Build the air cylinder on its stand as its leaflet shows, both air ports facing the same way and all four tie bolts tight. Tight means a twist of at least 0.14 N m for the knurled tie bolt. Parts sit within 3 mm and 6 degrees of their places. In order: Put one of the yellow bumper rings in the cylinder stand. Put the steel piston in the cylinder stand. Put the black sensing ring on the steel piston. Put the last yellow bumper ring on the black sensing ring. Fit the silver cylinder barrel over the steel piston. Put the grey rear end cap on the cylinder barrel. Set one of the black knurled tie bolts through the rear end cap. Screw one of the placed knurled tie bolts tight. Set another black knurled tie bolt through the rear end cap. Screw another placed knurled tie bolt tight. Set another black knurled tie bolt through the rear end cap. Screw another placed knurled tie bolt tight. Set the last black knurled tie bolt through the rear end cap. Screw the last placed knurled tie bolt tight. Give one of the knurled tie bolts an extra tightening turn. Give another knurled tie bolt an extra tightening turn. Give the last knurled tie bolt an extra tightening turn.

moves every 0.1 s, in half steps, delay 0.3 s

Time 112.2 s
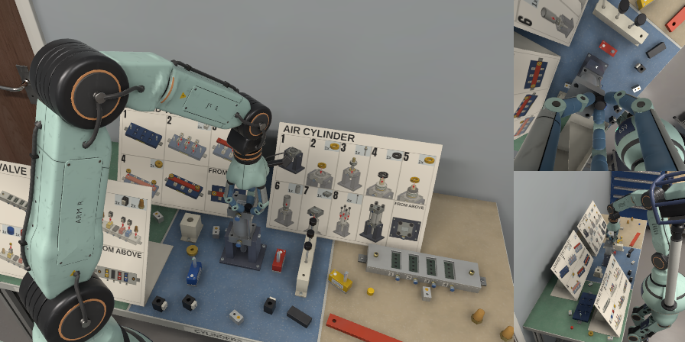C542 R495692430500600500488500401018t500484646i515509646m485508647e439582382

R501500498502394501500
R501500498502396501500
R500500500500394500500
R499500502500392500500
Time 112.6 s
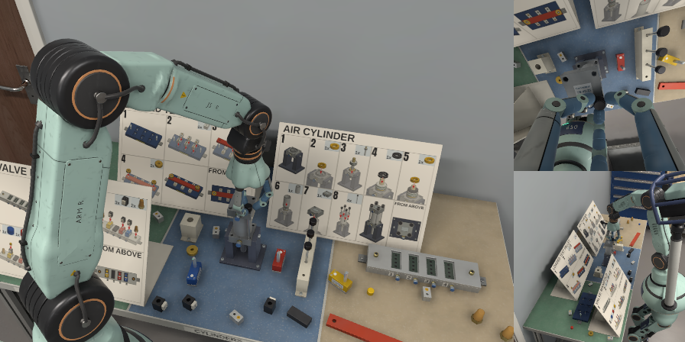C542 R495692430500600500564500423018t500484646i515509646m485508647e440582382

R500500500499392502500
R500500500499394502500
R502500501502394501500
R500500500502394501500
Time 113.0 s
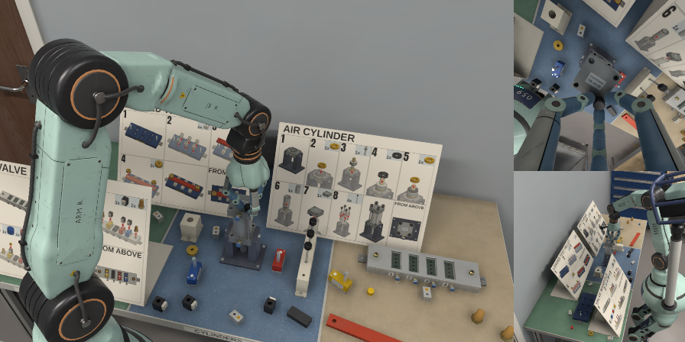C542 R495692430500600500600500493018t500483646i515509646m485508647e439582382

R500500500500394500500
R500500500500394500500
R502500501499392502500
R502500501499392502500t500501499
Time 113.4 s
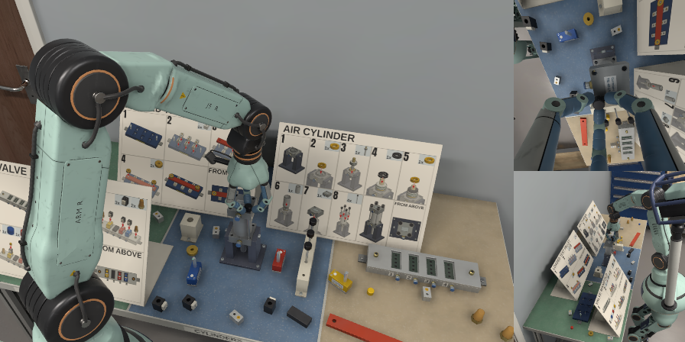C542 R495692430500600500567500574019t500483646i515509646m485508647e439582382

R500500500500394500500
R500500500502394501500
R500500500502394501500
R500500500500394500500
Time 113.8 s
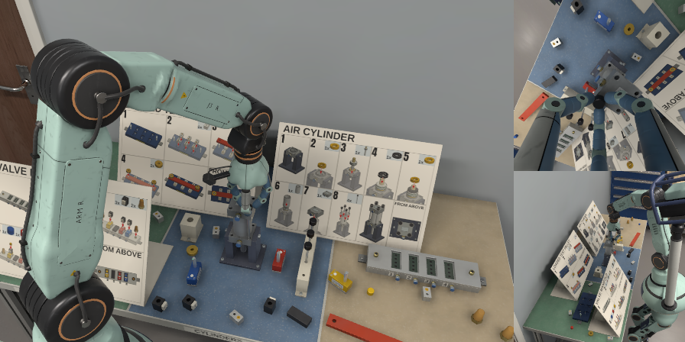C542 R495692430500600500502500600019t500483646i515509646m485508647e440582382

R500500500500392500500t500501500
R500500500500394500500
R500500500500394500500
R500500500500394500500
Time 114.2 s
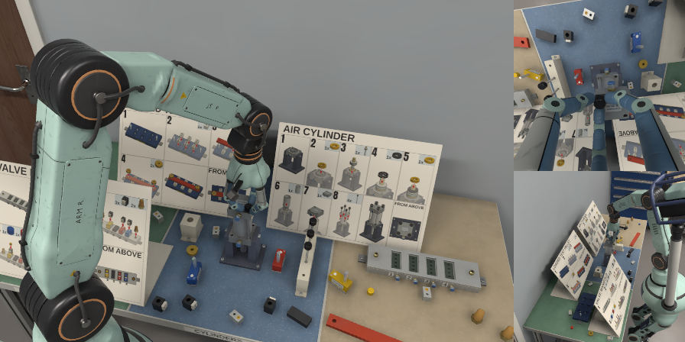C542 R495692430500600500429500570018t500484646i515509647m485508647e440582382

R500500500500394500500
R500500500500400500500t500503501i496497500m505498500
R500500500500436500500
R500500500500474500500t500503501i498499500m505498500
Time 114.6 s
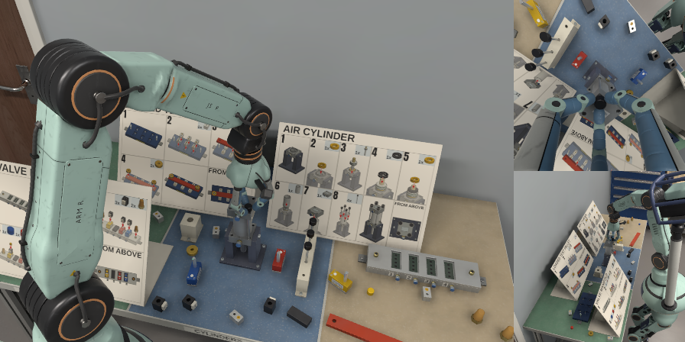C542 R495692430500600500400500497018t500484646i515509647m485508647e440582382

Rt500502499i496498498m504498498
Rt500506496i491494494m509495494
R500502500500500500500t500510494i486491491m514493491
hold
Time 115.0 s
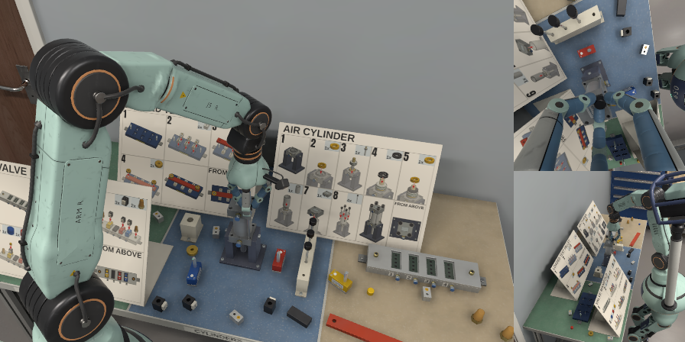C542 R495692430500600500409500458015t500486647i514509647m487507648e439582382

R500498500500508500500
R500498500500546500500
R500500500500586500500
R500498500500604500500i487492493
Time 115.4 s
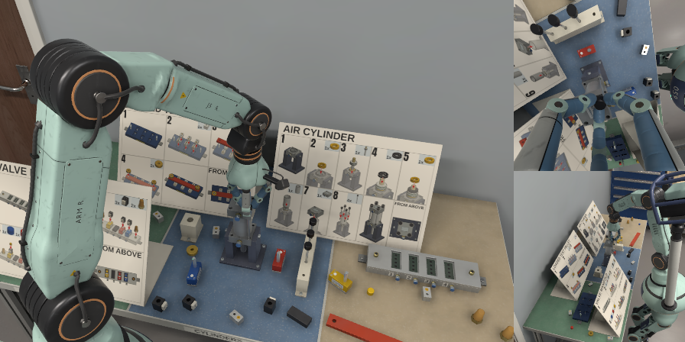C542 R495692430500600500409500459013t500487646i513508646m487507646e440582382

R500498500500608500500
R500500500500606500500
R500500500500606500500
R499498502498608499500
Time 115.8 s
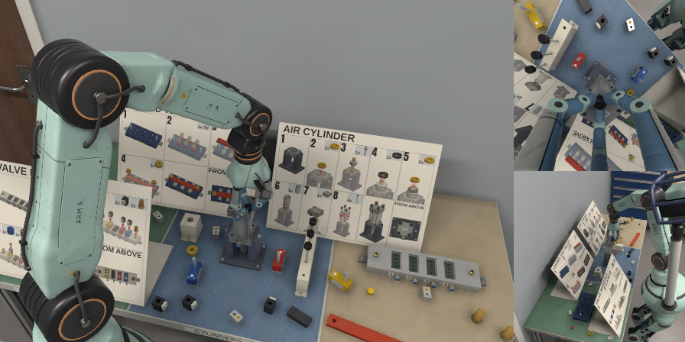C542 R495692430500600500402500521013t500486646i514507646m488507646e440582382

R499498502498608499500
R499500502500610500500
R499500502501608498500i486494493m511493494
R499498502500608500500
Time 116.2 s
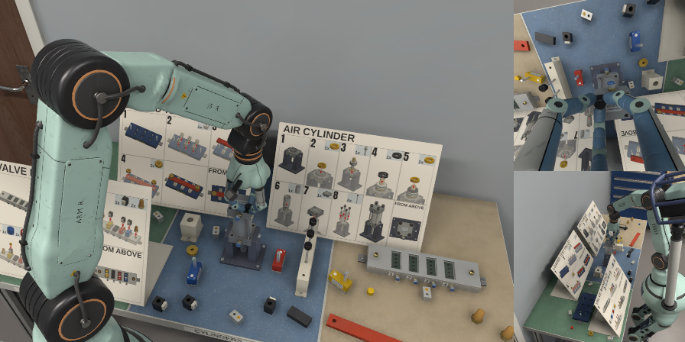C542 R495692430500600500448500585013t500486646i514507646m488507646e440582382

R499498502500608500500
R499500502498608499500
R499500502498608499500
R501500503501608498500
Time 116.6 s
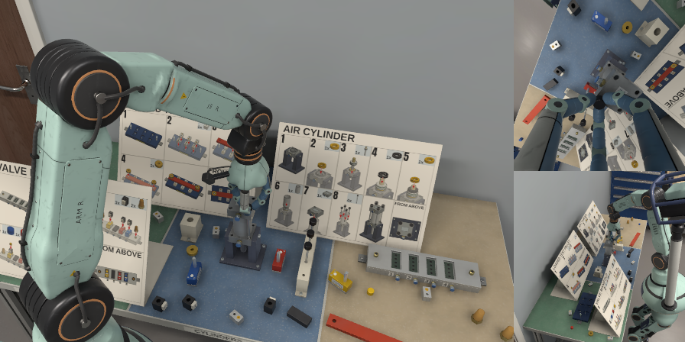C542 R495692429500600500527500596013t500486646i513507646m488506646e440582382

R501498503501608498500
R501498503500608500500i488493493m513495493
R501500503500608500500
R501500503501606498500
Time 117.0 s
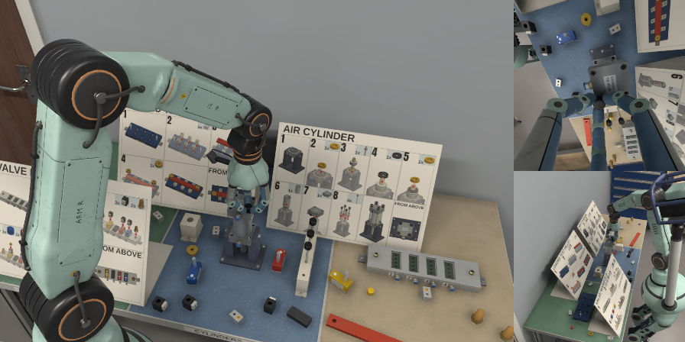C542 R495692429500600500589500546013t500486646i513507646m487506646e440582382

R501500503499608497500
R501498503498608499500
R501498503500608500500
R502500501501608498500
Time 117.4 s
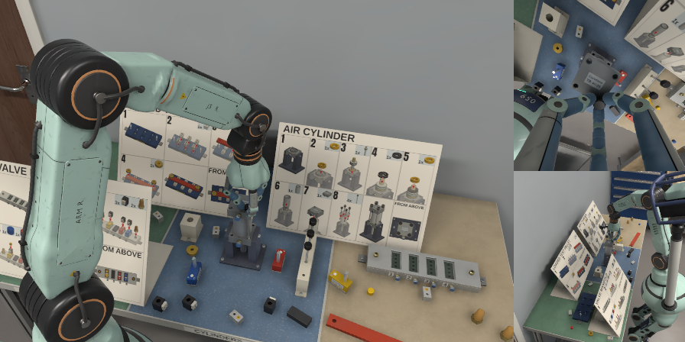C542 R495692429500600500590500457013t500486646i513507646m487506646e440582382

R502500501501608498500
R502498501500608500500
R502498501498608499500
R502500501498608499500
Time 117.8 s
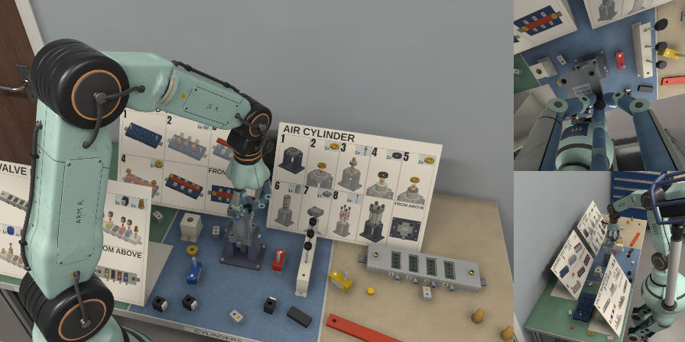C542 R495692430500600500539500408013t500486646i513507646m487507646e440582382

R502500501501600498500t500508496i492494495m510495495
R502498501501560498500t500502499i497498499m503498499
R502498501500508500500t500499500i501500500m499500500
R502500501500454500500t500497500i502501500m498501500
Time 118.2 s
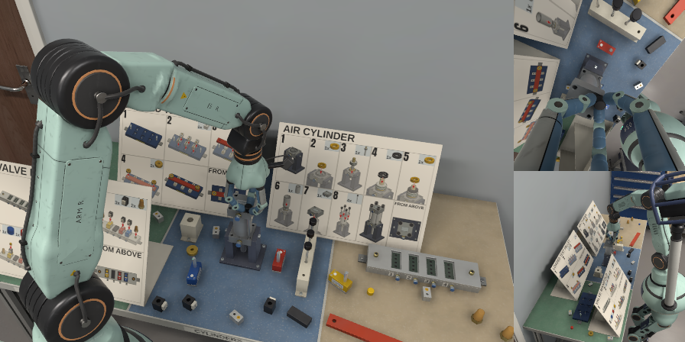C542 R495692430500600500460500408013t500486646i513508646m487507646e440582382

R500500500500416500500
R500500500500400500500
R500500500500398500500
R500500500499398502500
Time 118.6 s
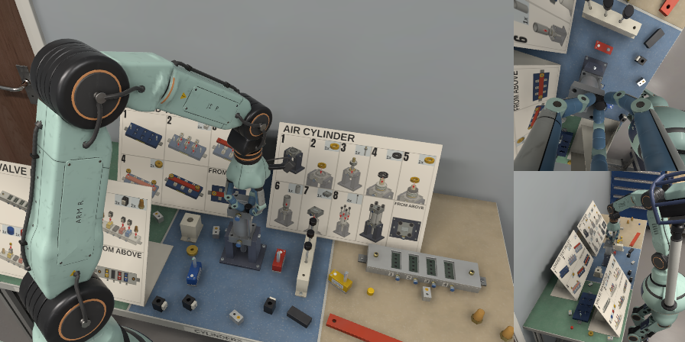C542 R495692430500600500467500405017t500484646i515508646m485508647e440582382

R500500500499398502500m501500499
R500500500502398501500
R500500500502396501500
R501500498500398500500
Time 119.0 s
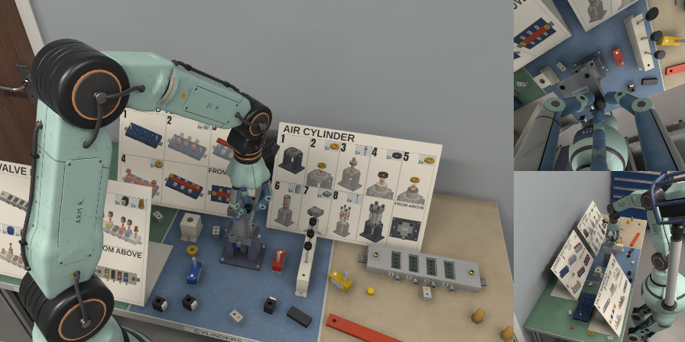C542 R495692430500600500543500410019t500483646i515509646m484508647e440582382

R500500500500398500500
R500500500500398500500
R500500500499398502500
R500500500499398502500
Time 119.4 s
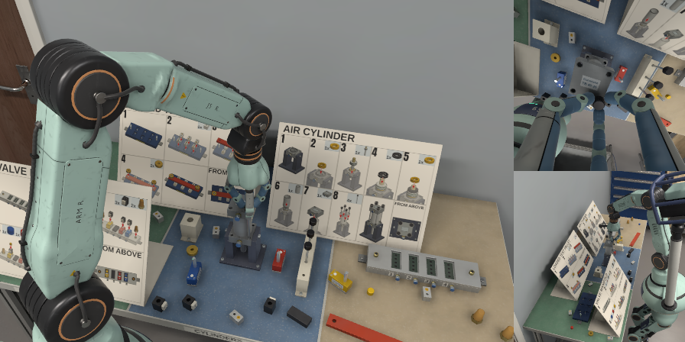C542 R495692430500600500594500466019t500483646i515509646m485508646e440582382

R500500500502398501500
R500500500502398501500
R500500500500398500500
R502500501500398500500
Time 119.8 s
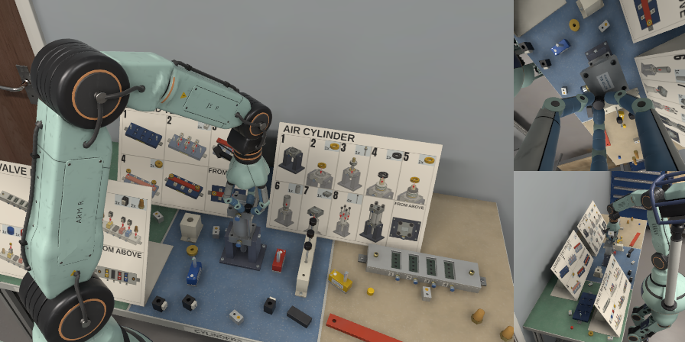C542 R495692430500600500591500542019t500483646i515509646m485508646e440582382

R500500500500398500500t500501500
R500500500499400502500
R500500500499398502500
R500500500500396500500
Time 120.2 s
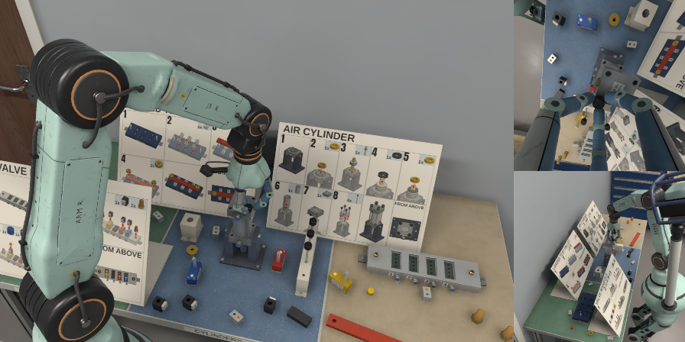C542 R495692430500600500526500597019t500483646i515509646m485508646e439582382

R500500500500398500500
R500500500500398500500
R500500500502398501500
R500500500502398501500
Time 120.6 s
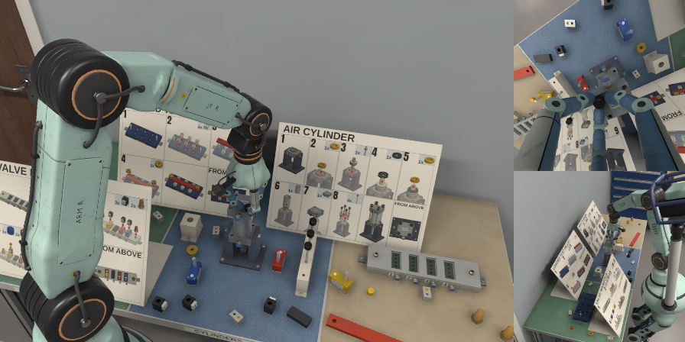C542 R495692430500600500459500591018t500483646i515509646m485508646e440582382

R500500500500398500500
R500500500500398500500
R499500502500404500500t500504500i496498500m504498500
R500500500500438500500
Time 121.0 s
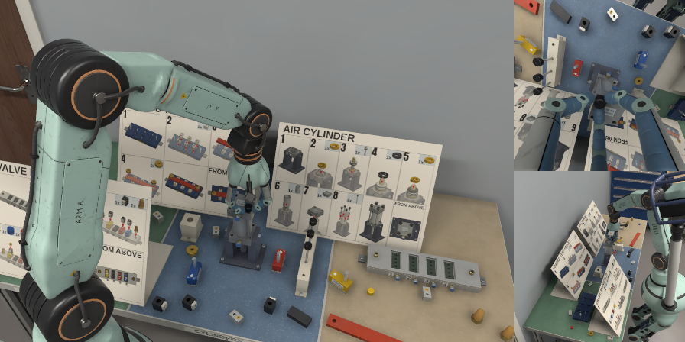C542 R495692430500600500407500536018t500484646i515509646m485508646e440582382

R500500500500474500500i498499500
Rt500501499i498498498
Rt500505497i493494496m507496496
Rt500509495i488492493m512494493
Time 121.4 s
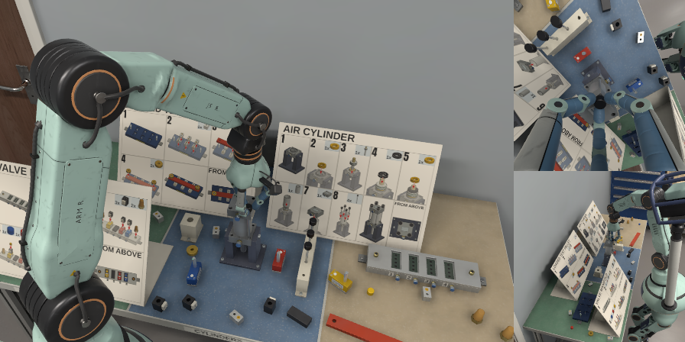C542 R495692430500600500402500480015t500485647i514509647m486507647e440582382

Rt500507497i490493495m510495495
R500500500500506500500m509496495
R500500500500544500500
R500500500500582500500i491494495
R500500500500600500500t500507497i490494495
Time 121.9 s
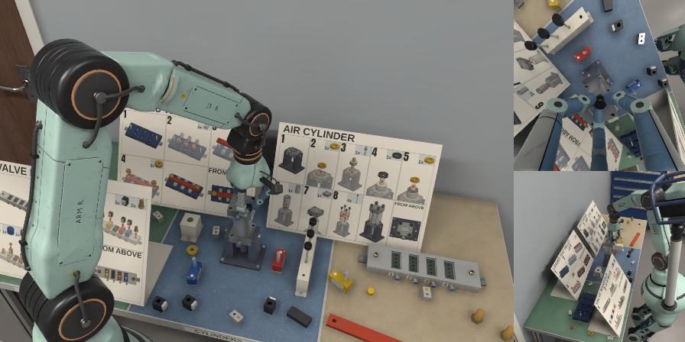C542 R495692430500600500402500479013t500486646i513508646m488506646e440582382

R500500500500602500500t500509496i489493494m510495494
R500500500498602499500t500510495i487493493m511494493
R500500500498604499500i486492492m512493493
R500500500500604500500
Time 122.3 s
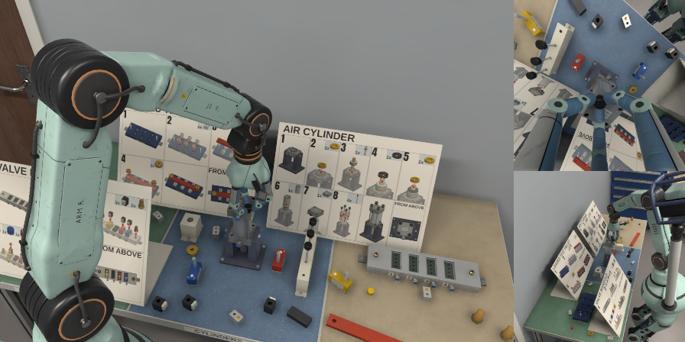C542 R495692430500600500405500530013t500486646i514508646m488507646e440582382

R500500500500602500500
R499500502500602500500
R499500502500602500500
R499500502500602500500
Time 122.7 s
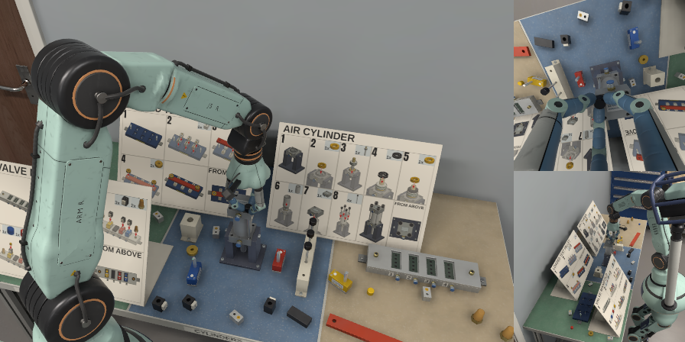C542 R495692430500600500453500589013t500486646i514507646m488506646e440582382

R499500502498602499500i487493493
R499500502499602497500
R499500502501604498500
R499500502500602500500
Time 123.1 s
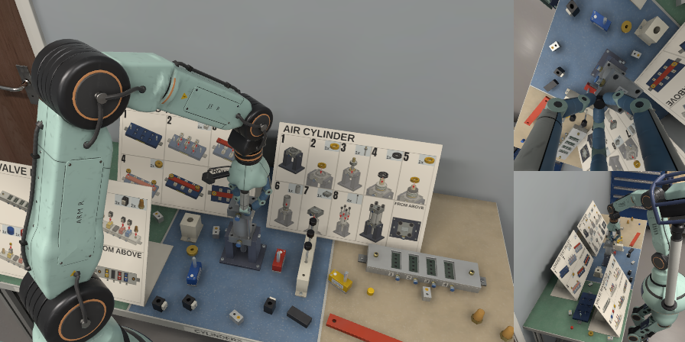C542 R495692429500600500529500596013t500486646i513507646m488506645e440582382

R501500503500602500500
R501500503501602498500
R501500503501602498500
R501500503500602500500
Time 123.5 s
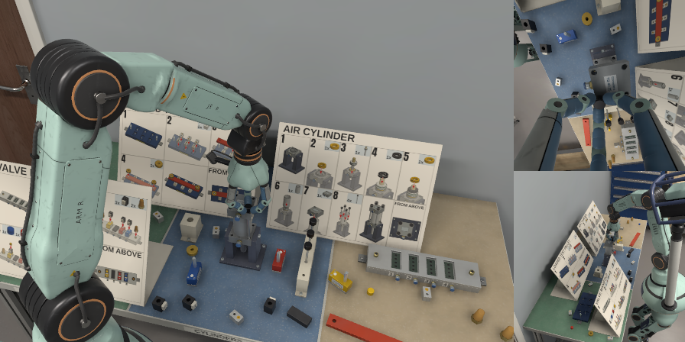C542 R495692429500600500588500548013t500486646i513507646m488506646e440582382

R501500503500604500500
R501500503498604499500t500511495i489492494
R501500503499602497500
R501500503501602498500
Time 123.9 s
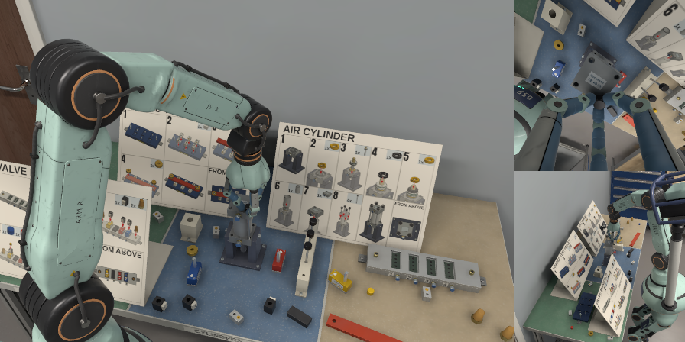C542 R495692429500600500596500473013t500486646i513508646m487506646e440582382

R503500503501604498500
R503500503500604500500
R504500501500602500500
R502500501498602499500
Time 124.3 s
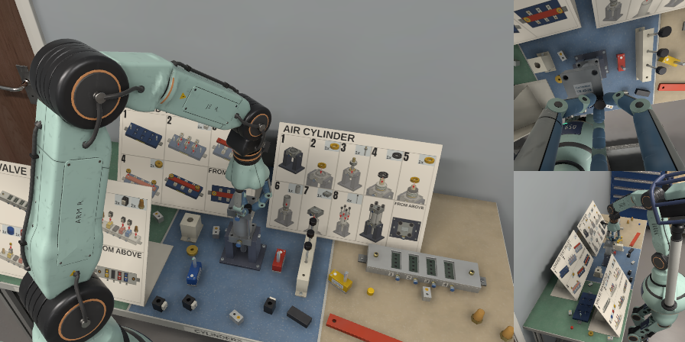C542 R495692429500600500549500413012t500486646i513508646m488506646e440582382

R502500501498594499500
R502500501500558500500
R502500501500522500500
hold
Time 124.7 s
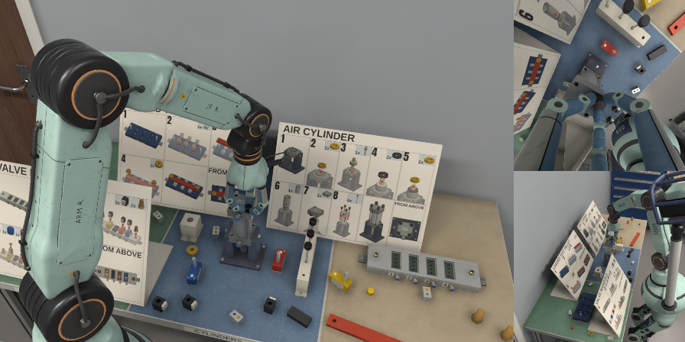C542 R495692430500600500473500404013t500486646i513508646m488506646e440582382

hold
Rt500507496i491493495m509495495
R503496499501498498500t500503499i497498499m503498499
R503478499501496498500t500499500i501501500m499500500
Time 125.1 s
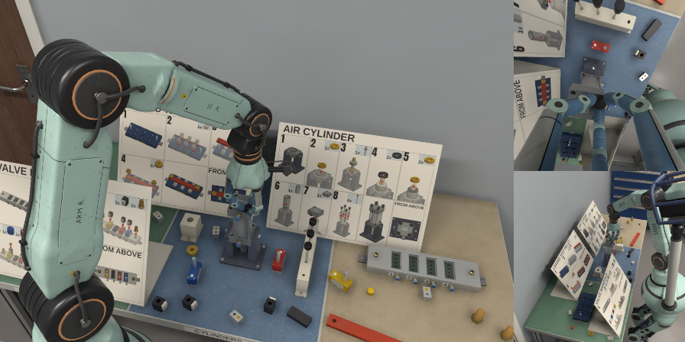C542 R495692430500600500448500414013t500487646i513508646m488507646e440582382

R503460499501492498500t500497500i503502500m498501500
R508462495502480494500t500495500i504502500m497502499
R518476492503470493500t500492500i506503500m494504500
R526492488504466491500
R528504487504464491500
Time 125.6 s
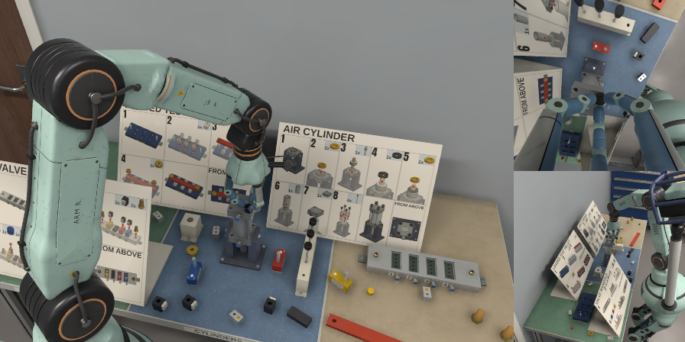C542 R495688430501600500451501413015t500486646i514509646m487507646e438581380

R528510487502464490500t500498501
R527514487502466490500
R527516487502466488500
R527516487501466487500
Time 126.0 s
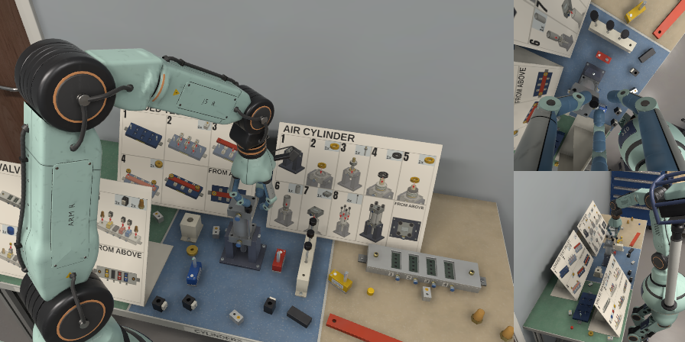C542 R500685428507600504474506404028t500478646i519511646m481510646e436580378

R527516487501466487500
R526516488501466487500
R526518488499466487500
R524518488498466489500
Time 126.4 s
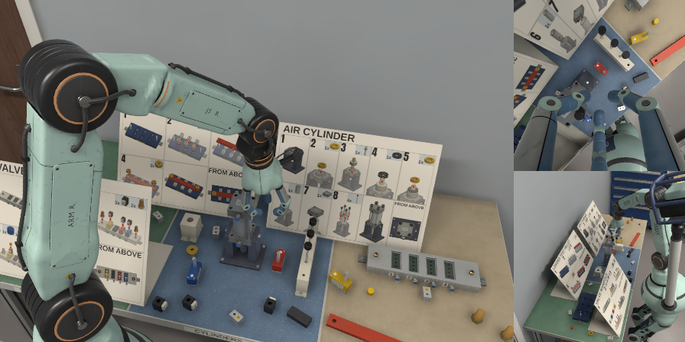C542 R507689424515599508504508400030t500477647i520512646m481511646e438581377

R526518488499466487500
R526518488497466486500
R524520488497466486500
R524520488497468486500
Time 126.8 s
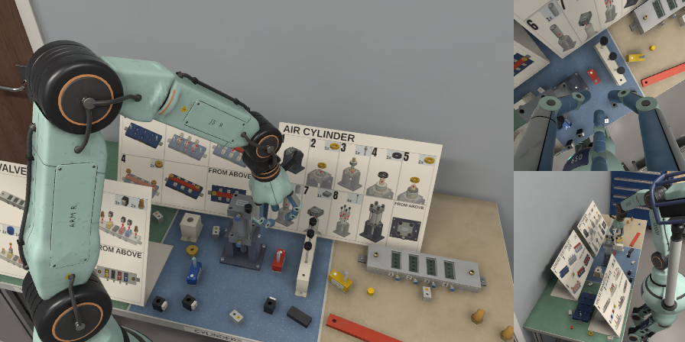C542 R513692422520597512527506404030t500477647i520512646m481511646e440581378

R524520488495468485500
R523520490495468485500
R524520488495468485500
R524520488495468485500
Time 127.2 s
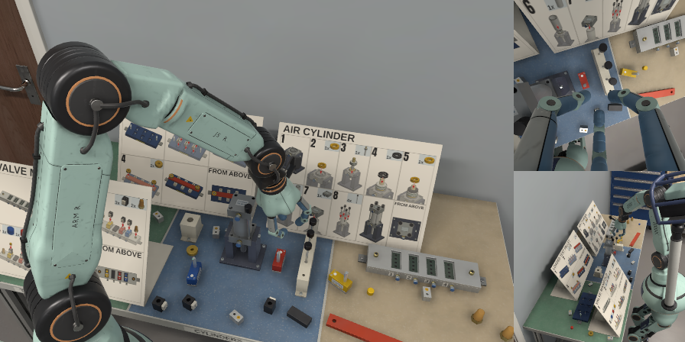C542 R518697420527595515551500414030t500477647i520512646m481511646e442582378

R518516492496474488500
R513512494495480490500
R508508497
hold
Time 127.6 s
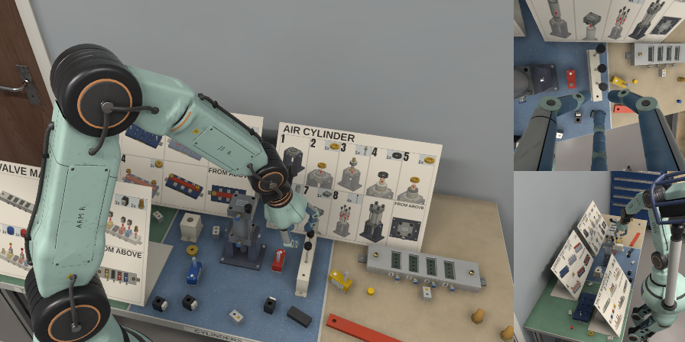C542 R524701417533592519570490429030t500477647i520512646m481511646e446583379

hold
hold
R507502505495498507500
R514506508491498518500
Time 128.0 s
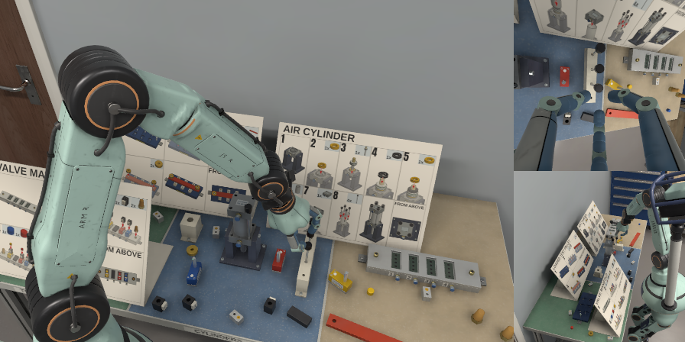C542 R526703417535591520575485436030t500477647i520512646m481511646e448584379

R522512510486500525500
R524518511482500530500
R518522509482500531500
R512526507484502530500
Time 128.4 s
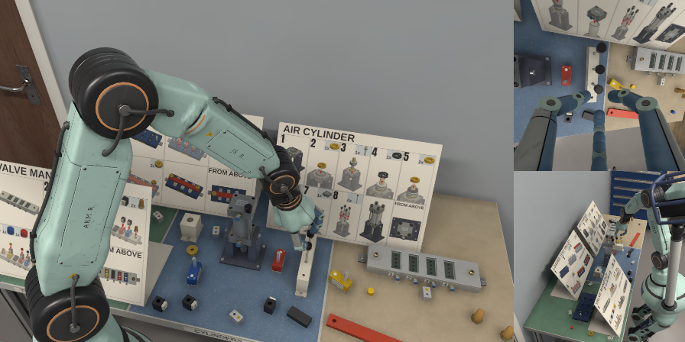C542 R528704418527595516577489437030t500477647i520512646m481511646e451585381

R507528505487502523500
R504528501492500516500
R502528501
R500526500499500502500
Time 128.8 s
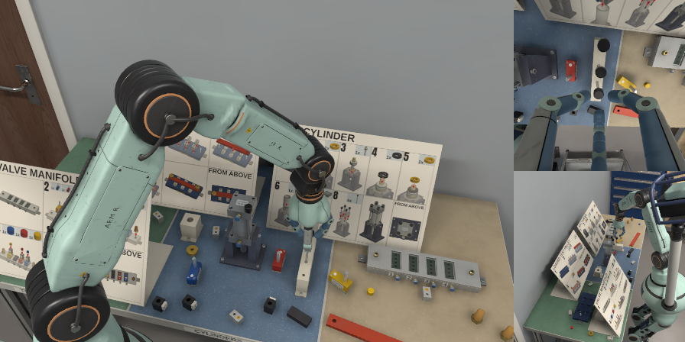C542 R531709419505600503578498438030t500477647i520512646m481511646e463593387

R500516500
R500506500
hold
Rt500506499i496497500m504498500
